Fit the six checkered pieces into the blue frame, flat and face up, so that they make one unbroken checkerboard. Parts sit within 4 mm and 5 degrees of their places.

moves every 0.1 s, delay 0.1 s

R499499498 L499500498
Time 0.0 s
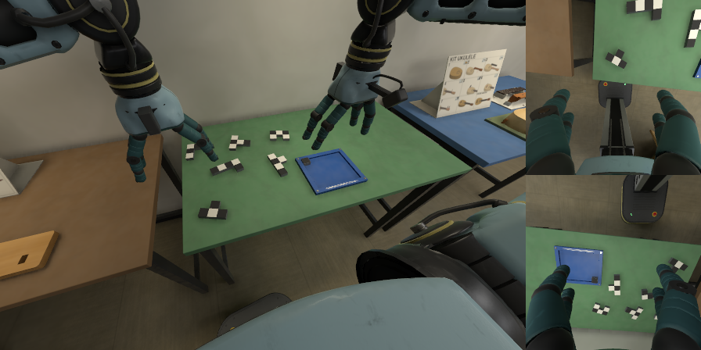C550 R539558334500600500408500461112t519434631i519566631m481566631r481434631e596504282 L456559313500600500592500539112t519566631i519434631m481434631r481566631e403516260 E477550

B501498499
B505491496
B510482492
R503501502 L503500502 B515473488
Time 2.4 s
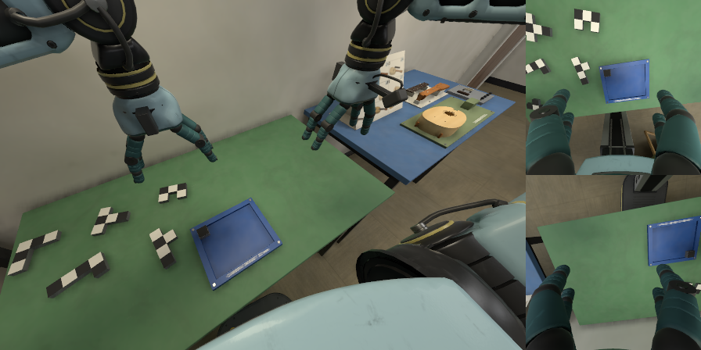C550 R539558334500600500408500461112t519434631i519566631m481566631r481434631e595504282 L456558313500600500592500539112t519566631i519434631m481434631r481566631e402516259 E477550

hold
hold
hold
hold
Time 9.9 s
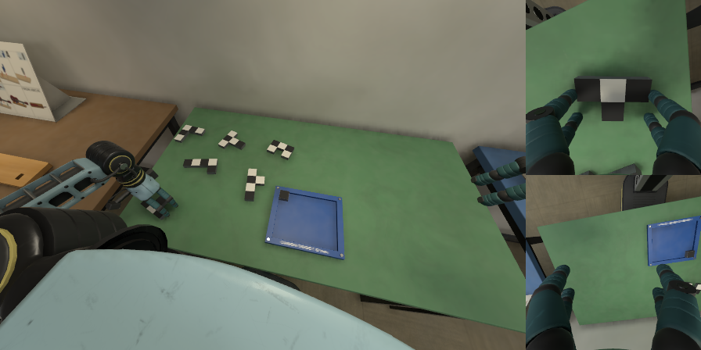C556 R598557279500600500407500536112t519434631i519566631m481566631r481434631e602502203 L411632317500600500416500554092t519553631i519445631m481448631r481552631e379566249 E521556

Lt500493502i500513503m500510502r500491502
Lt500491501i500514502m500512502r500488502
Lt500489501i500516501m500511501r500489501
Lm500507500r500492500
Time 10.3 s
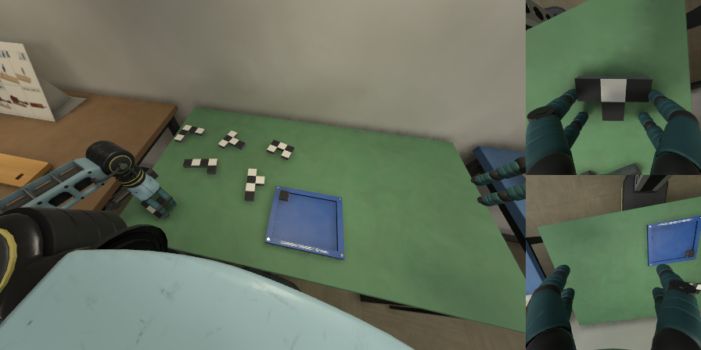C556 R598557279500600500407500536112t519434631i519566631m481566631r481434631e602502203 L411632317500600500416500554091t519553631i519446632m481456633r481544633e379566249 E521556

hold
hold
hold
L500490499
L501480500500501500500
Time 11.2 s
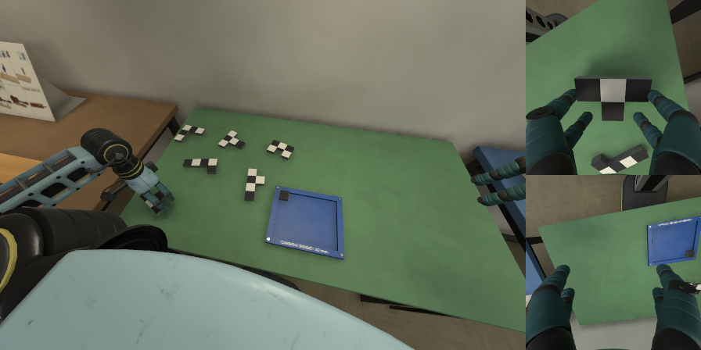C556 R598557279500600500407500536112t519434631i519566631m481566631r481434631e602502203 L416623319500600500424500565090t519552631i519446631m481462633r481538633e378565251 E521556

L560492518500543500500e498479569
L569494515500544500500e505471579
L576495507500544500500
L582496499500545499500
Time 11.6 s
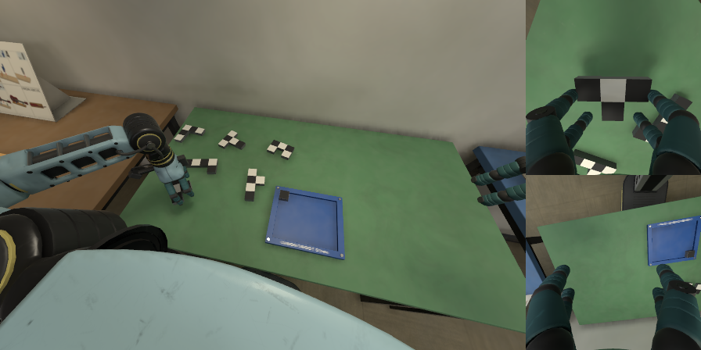C556 R598557279500600500407500536112t519434631i519566631m481566631r481434631e602502203 L437620325499600500466500594090t519552631i519446631m481462633r481538633e377558274 E521556

L586497489500545499500
L586498479500545498500
L582498469500544498500
L576499461499544498500
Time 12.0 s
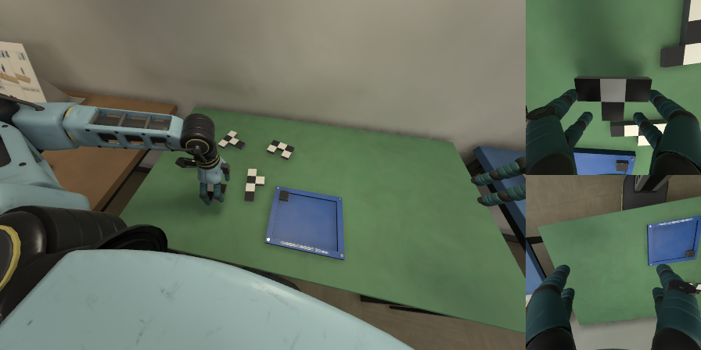C556 R597557279500600500407500536112t519434631i519566631m481566631r481434631e602502202 L466620321498600500520500598090t519552631i519446631m481462633r481538633e392546305 E521556

L567500456499545498500
L558501454499545498500
L548501453500545498500
L541501455500544498500
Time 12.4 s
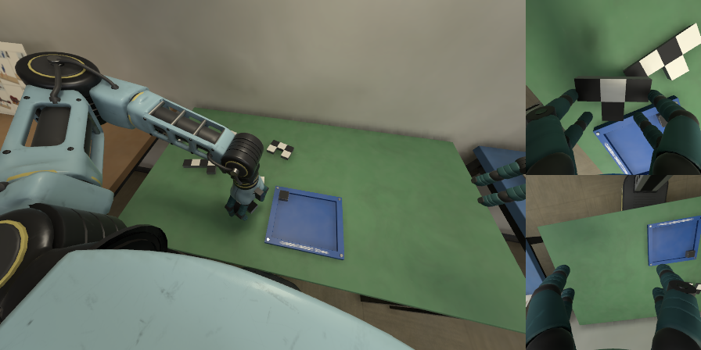C556 R597557279500600500407500536112t519434631i519566631m481566631r481434631e602502202 L489620306498600500568501573090t519552631i519446631m481462633r481538633e417541324 E521556

L543502463499544499500
L549504471499544499500
L556505479499545499500e566503502
L559506483499544498500e564504496
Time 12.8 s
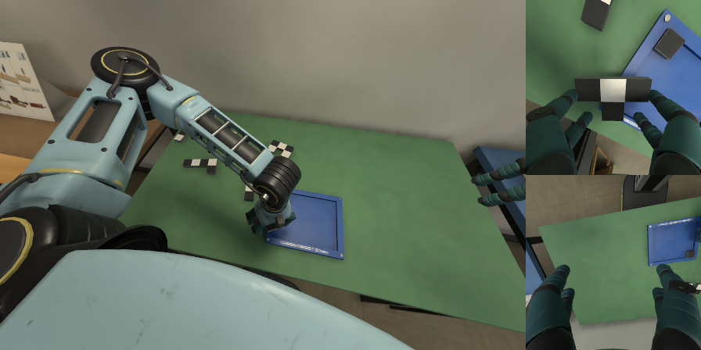C556 R597557279500600500407500536112t519434631i519566631m481566631r481434631e602502202 L506621294498600501596501527090t519552631i519446631m481462633r481538633e440542329 E521556

L552507486500538498500
L542508489500530498500
L524506493500518498500
hold
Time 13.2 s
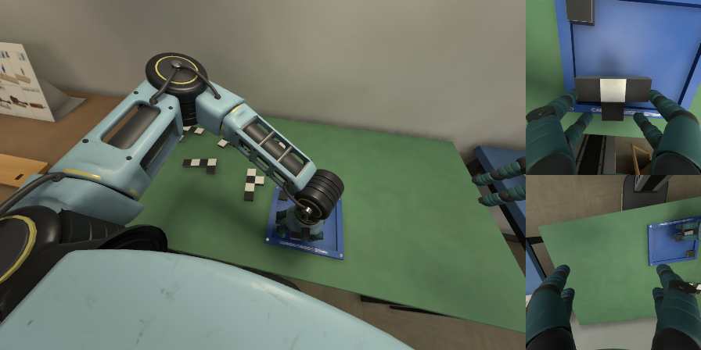C556 R597557279500600500407500536112t519434631i519566631m481566631r481434631e601502202 L523623289499600500598501483090t519552631i519446631m481462633r481538633e460543327 E521556

L502500500
hold
hold
hold
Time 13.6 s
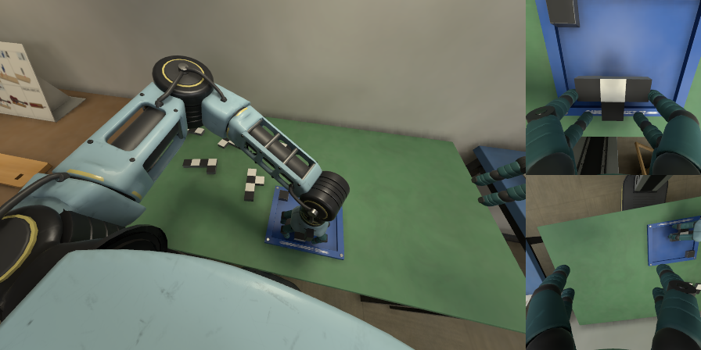C556 R597557279500600500407500536112t519434631i519566631m481566631r481434631e602502202 L525624288500600500598500479090t519552631i519446631m481462633r481538633e463544327 E521556

hold
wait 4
L498500500
hold
hold
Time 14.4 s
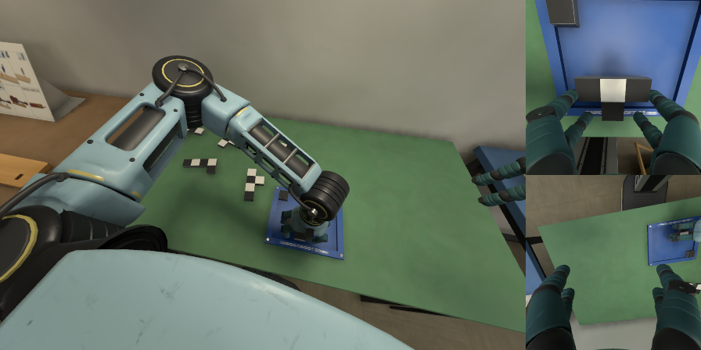C556 R597557279500600500407500536112t519434631i519566631m481566631r481434631e602502202 L525624289500600500598500479090t519552631i519446631m481462633r481538633e463544327 E521556

hold
hold
L499502499
L499504498
L499506498
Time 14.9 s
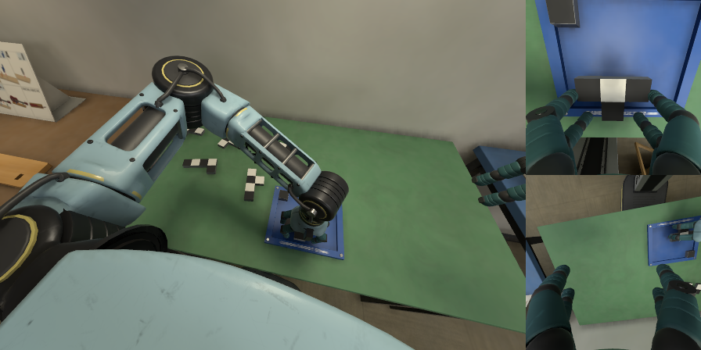C556 R597557279500600500407500536112t519434631i519566631m481566631r481434631e602502202 L525624289500600500598500479090t519552631i519446631m481462633r481538633e463544327 E521556

L499506499
L499506500
L498506500
L498506500
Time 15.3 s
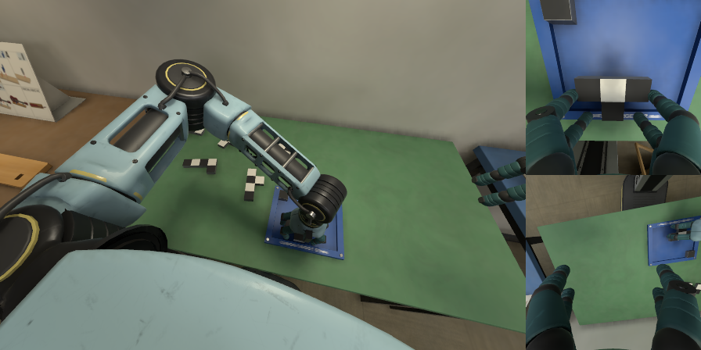C556 R597557279500600500407500536112t519434631i519566631m481566631r481434631e602502202 L525627288500600500598500479090t519552631i519446631m481462633r481538633e463546327 E521556

L498506499
L499506499
L499505499
L499503500
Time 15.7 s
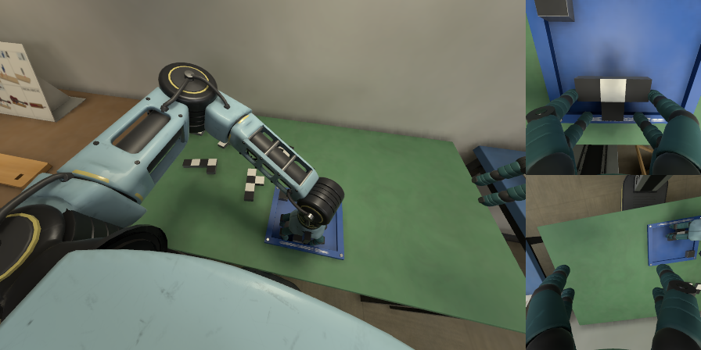C556 R597557279500600500407500536112t519434631i519566631m481566631r481434631e602502202 L524629288500600500598500479090t519552631i519446631m481462633r481538633e464547327 E521556

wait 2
L499500499
hold
Lt500493501i500512501
Lt500498500i500504500
Lt500501500i500499500m500499500r500501500
Lt500503500i500497500m500496500r500504500
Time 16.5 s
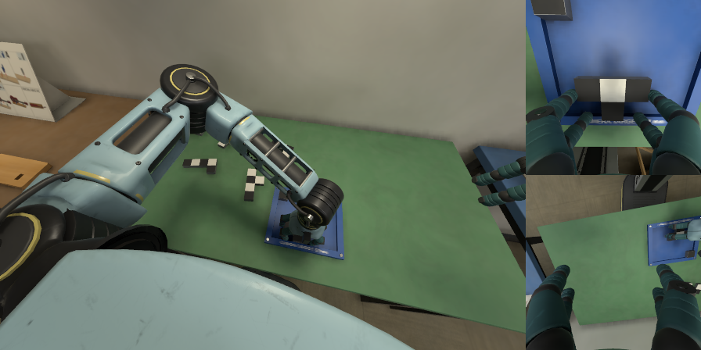C556 R597557279500600500407500536112t519434631i519566631m481566631r481434631e602502202 L524630288500600500598500479092t519553631i519445631m481462633r481538633e464548326 E521556

Lt500505500i500495500m500494500r500506500
Lt500512500i500489500m500479499r500522499
Lt500507500i500492500m500479499r500521499
Lt500503500i500498500m500479497
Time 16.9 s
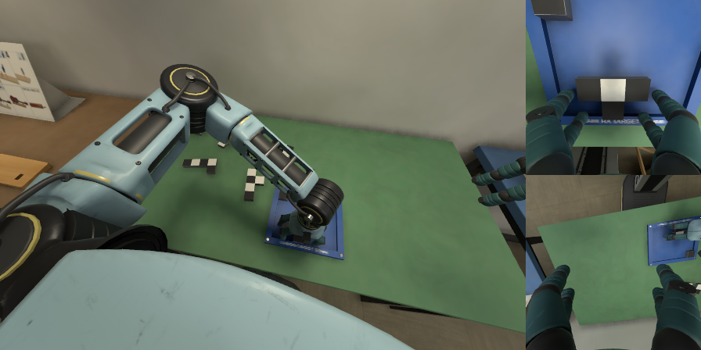C556 R597557279500600500407500536112t519434631i519566631m481566631r481434631e602502202 L524630288500600500598500479109t519562631i519437631m481450633r481550633e464547326 E521556

Lr500508498
Lm500496499
Lm500501500
hold
hold
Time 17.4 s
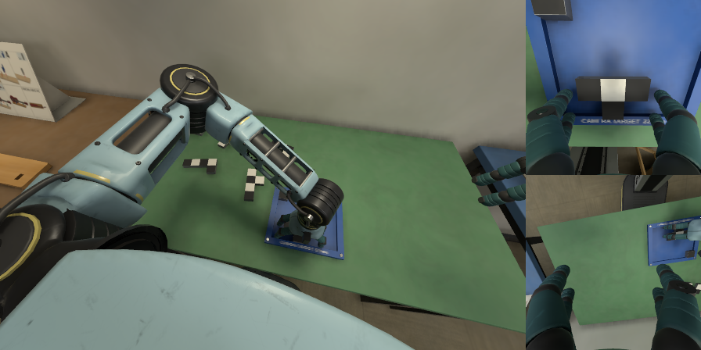C556 R597557279500600500407500536112t519434631i519566631m481566631r481434631e602502202 L524630288500600500598500479109t519562631i519438631m481437631r481562631e464547326 E521556

L499482500
L499465499
L499452499
L498453499
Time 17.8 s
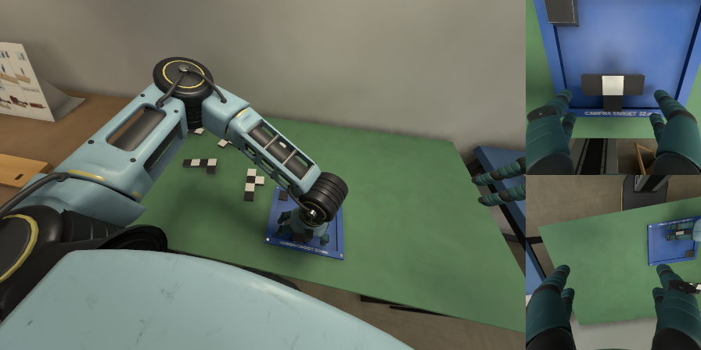C556 R597557279500600500407500536112t519434631i519566631m481566631r481434631e602502202 L525622288501600500598499479109t519562631i519438631m481438631r481562631e463545327 E521556

L499466499
hold
L499495500
hold
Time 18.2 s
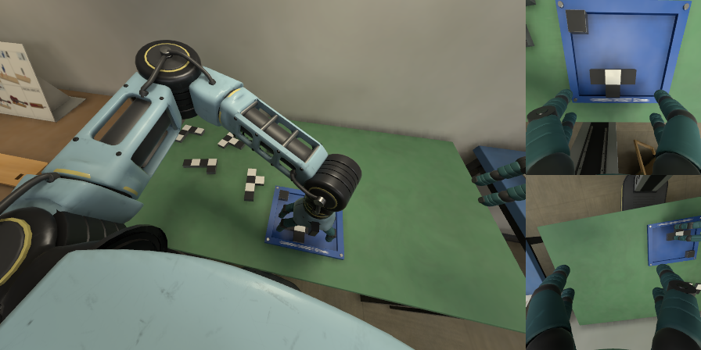C556 R597557279500600500407500536112t519434631i519566631m481566631r481434631e602502202 L525612288501600500598499479109t519562631i519438631m481438631r481562631e461539327 E521556

hold
B500501499
B498506489
B494516471
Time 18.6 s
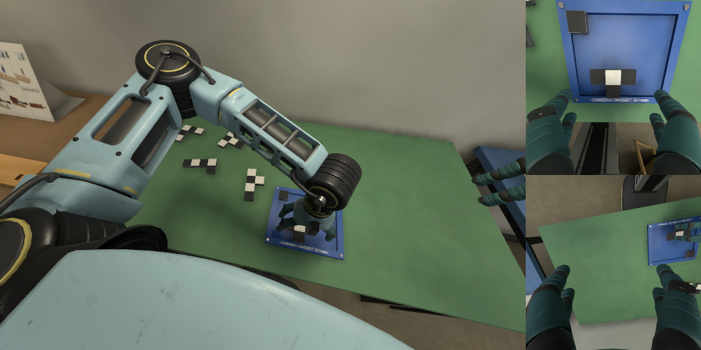C556 R597557279500600500407500536112t519434631i519566631m481566631r481434631e602502203 L524612288500600500598500479109t519562631i519438631m481438631r481562631e460539327 E521556

B491526455
B491530448
B492528452
B493520466
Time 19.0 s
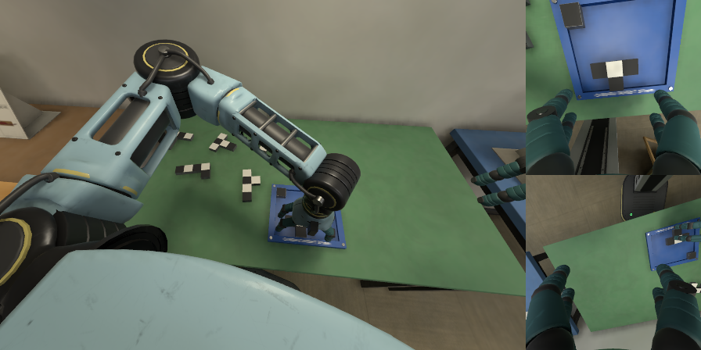C556 R597556279500600500407500536112t519434631i519566631m481566631r481434631e604502205 L524612289501600500598499479109t519562631i519438631m481438631r481562631e460539327 E521556

B497509485
hold
hold
hold
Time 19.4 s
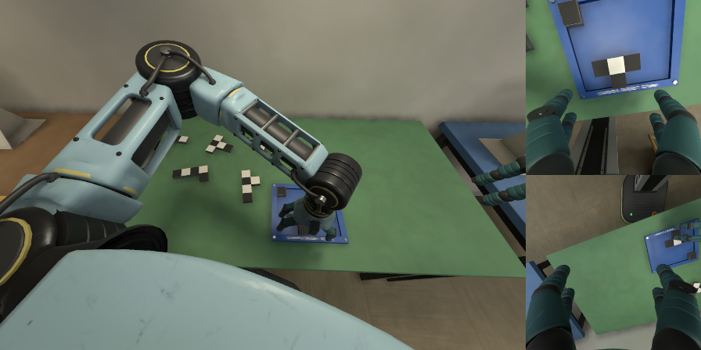C556 R598556279500600500407500536112t519434631i519566631m481566631r481434631e603502203 L525612289501600500598499479109t519562631i519438631m481438631r481562631e462539327 E521556

hold
hold
hold
hold
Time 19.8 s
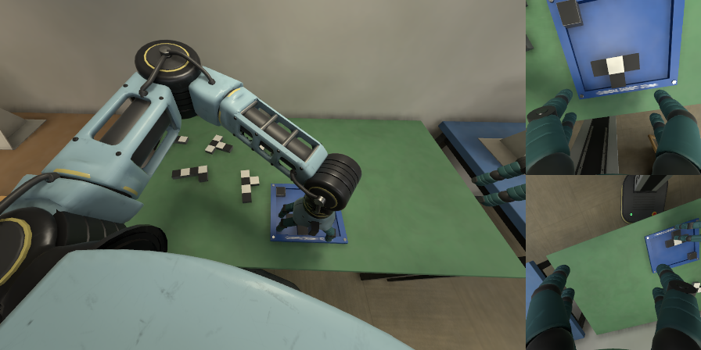C556 R597556279500600500407500536112t519434631i519566631m481566631r481434631e602502202 L524612288501600500598500479109t519562631i519438631m481438631r481562631e461539327 E521556

hold
hold
hold
R502499499500502500500 L497500502r500501500
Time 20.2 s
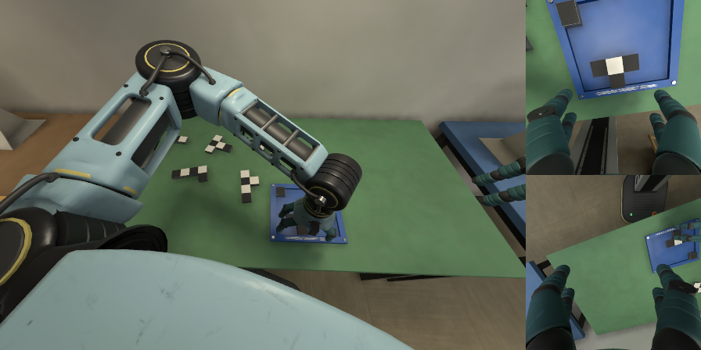C556 R597557279500600500407500536112t519434631i519566631m481566631r481434631e601502202 L524612288500600500598500479109t519562631i519438631m481438631r481562631e460539327 E521556

R524499498500512500500 L495501514
R546499496500522500500 L492503529500501500500
R543500496500521500500 L488505547500502500500
L485506560500503500500
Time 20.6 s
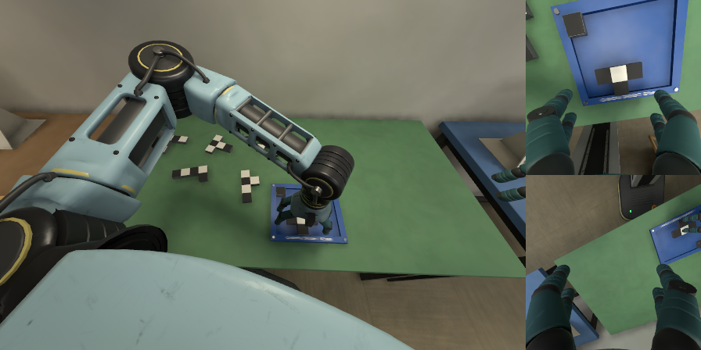C556 R607556278499600500414499550112t519434631i519566631m481566631r481434631e602503202 L523613295500600500598500478109t519562631i519438631m481438631r481563631e458539328 E521556

L482507568
R498498499 L481507570501502500500
L481507570501503500500
L483507570
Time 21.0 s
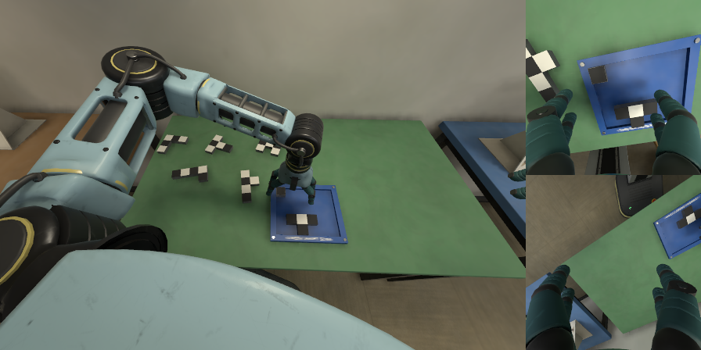C556 R611556278499600500417499556112t519434631i519566631m481566631r481434631e603504201 L518615318501600500597499476109t519562631i519438631m481438631r481563631e445542329 E521556

L483508570501503500500
L483508570
L482508570501503500500
L482509569
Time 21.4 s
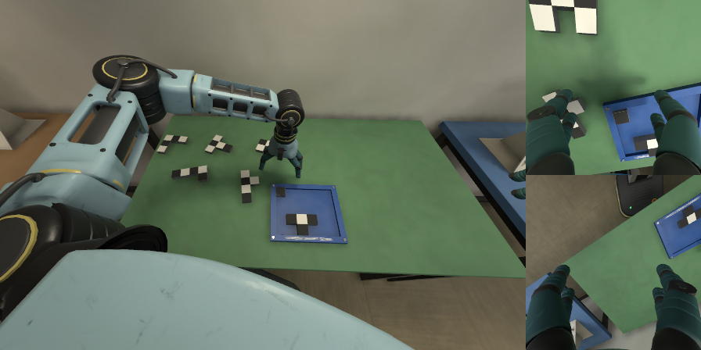C556 R611557278499600500417499556112t519434631i519566631m481566631r481434631e602504201 L512618344500600499596499472109t519562631i519438631m481438631r481563631e439545329 E521556

L482509570502503500500
L483510568502503500500
L486509559
L489508545
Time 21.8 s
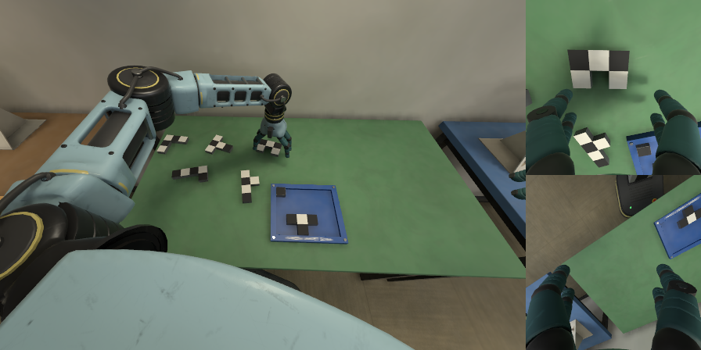C556 R611556278500600500417500556112t519434631i519566631m481566631r481434631e603504201 L506622368500600499595500469109t519562631i519438631m481438631r481563631e441549329 E521556

L493505527502501500500
hold
hold
hold
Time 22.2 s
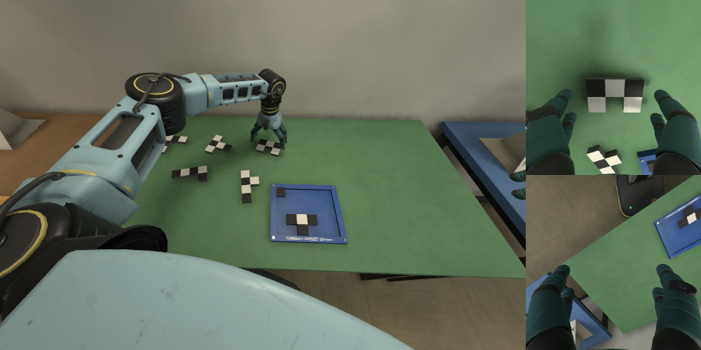C556 R611556278499600500417500556112t519434631i519566631m481566631r481434631e602504201 L504624378500600500595500468109t519562631i519438631m481438631r481563631e446552329 E521556

hold
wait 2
R498499499 L500499499
hold
L500499499
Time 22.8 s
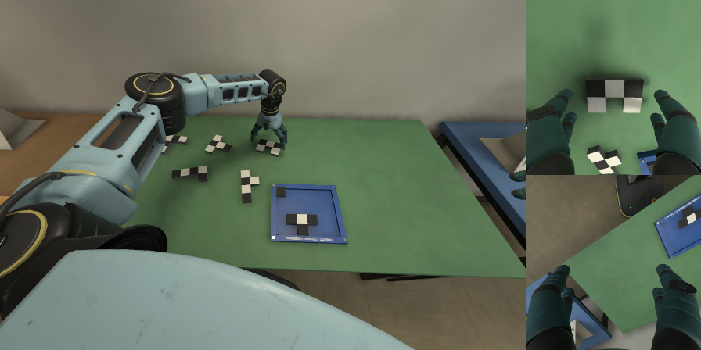C556 R611557278499600500417500556112t519434631i519566631m481566631r481434631e602504201 L504624378500600501595500468109t519562631i519438631m481438631r481563631e446552329 E521556

hold
hold
L500511499
L500521498500499500500
L500525498
